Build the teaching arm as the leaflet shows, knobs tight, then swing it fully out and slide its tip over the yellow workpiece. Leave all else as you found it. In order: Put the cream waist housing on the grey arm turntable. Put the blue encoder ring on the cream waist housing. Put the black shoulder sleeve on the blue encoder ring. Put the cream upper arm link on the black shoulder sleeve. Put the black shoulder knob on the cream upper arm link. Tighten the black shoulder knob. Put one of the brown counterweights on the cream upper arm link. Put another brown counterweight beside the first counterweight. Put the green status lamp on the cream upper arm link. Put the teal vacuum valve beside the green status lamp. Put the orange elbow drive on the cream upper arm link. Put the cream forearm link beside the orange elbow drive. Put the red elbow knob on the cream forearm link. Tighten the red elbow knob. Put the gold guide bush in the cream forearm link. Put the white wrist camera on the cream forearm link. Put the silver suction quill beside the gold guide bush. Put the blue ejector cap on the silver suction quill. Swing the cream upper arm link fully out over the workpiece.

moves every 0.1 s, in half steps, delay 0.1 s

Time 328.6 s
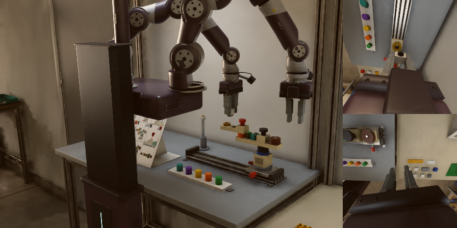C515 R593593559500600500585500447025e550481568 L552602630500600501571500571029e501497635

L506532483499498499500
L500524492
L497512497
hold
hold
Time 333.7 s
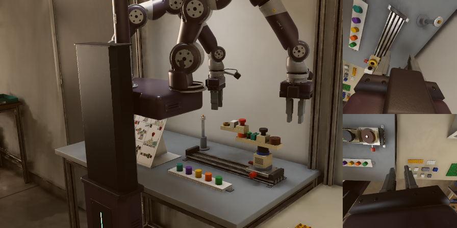C515 R593593559500600500585500447025e550481568 L539603663500600499539501592049e495492655

L454506599503470500500
L458512592501474501500
L462518579501480501500
L471526565503486500500
L480532548501490499500
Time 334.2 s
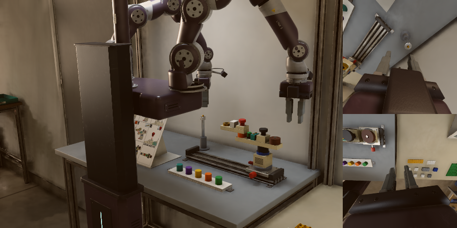C515 R593593559500600500585500447025e550481568 L528606688500600499514501599049e491493669

L488532528501494499500
L494530511
L497518503
hold
L497500500500498500500
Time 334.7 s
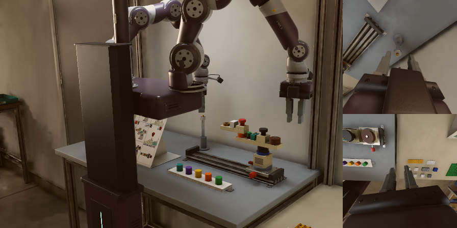C515 R593593559500600500585500447025e550481568 L526614695500600500510500600049e492499675

L497498500
L497498500500500500500
L497502500500500500496
L501516493500498500500
L504532487500496500500
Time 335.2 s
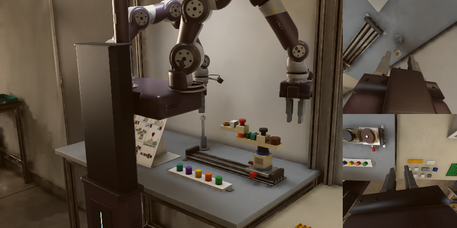C515 R593593559500600500585500447025e550481568 L526614695500600500509500600045e492499675

L503536492
L499530499
L497516500
L497506500
hold
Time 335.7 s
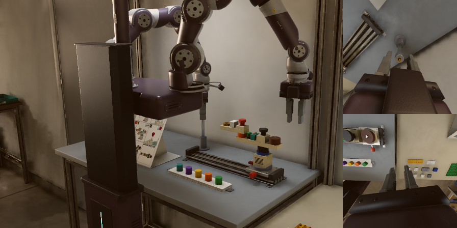C515 R593593559500600500585500447025e550481568 L527623693500600500507500600045e496505675

hold
L497498500500500500460
L497498500500500500460
L497498500500500500473
hold
